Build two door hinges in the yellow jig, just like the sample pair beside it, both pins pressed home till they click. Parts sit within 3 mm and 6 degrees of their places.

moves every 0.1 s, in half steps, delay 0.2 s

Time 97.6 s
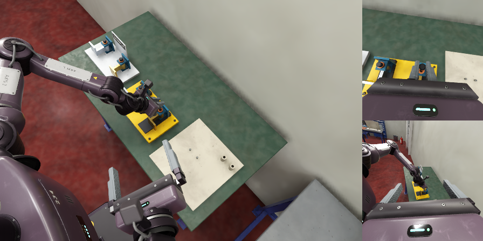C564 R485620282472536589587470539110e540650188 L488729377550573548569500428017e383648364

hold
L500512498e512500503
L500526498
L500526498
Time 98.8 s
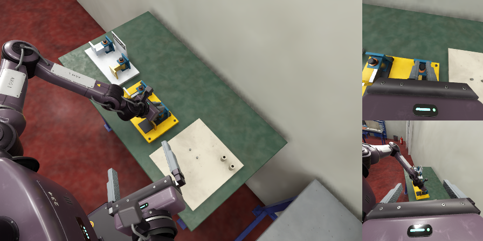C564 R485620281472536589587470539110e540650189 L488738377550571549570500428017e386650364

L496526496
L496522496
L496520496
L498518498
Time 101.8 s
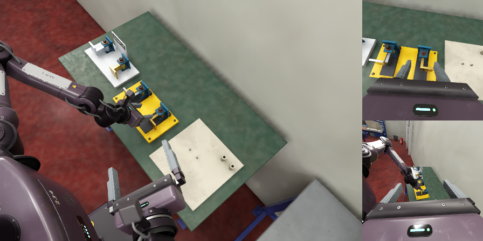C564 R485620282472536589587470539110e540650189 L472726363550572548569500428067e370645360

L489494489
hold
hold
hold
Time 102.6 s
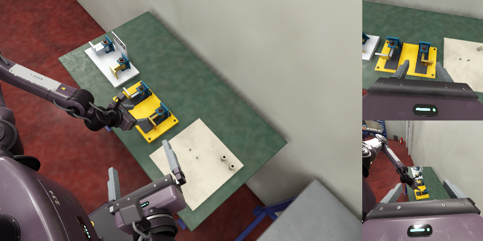C564 R485620282472536589587470539110e540650189 L467724359550573548569500428070e364643357

hold
hold
hold
hold
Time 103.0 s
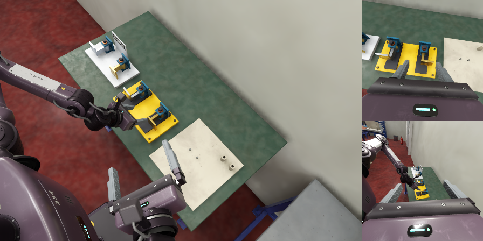C564 R485620282472536589587470539110e540650189 L467724359550573548569500428070e364643357

hold
hold
hold
hold
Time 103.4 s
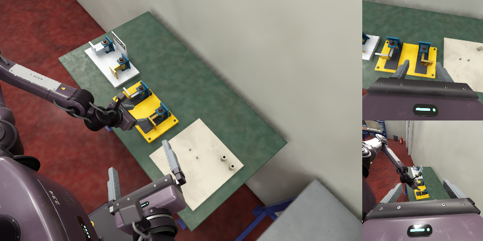C564 R485620282472536589587470539110e540650189 L467724359550573548569500428070e364643357

done
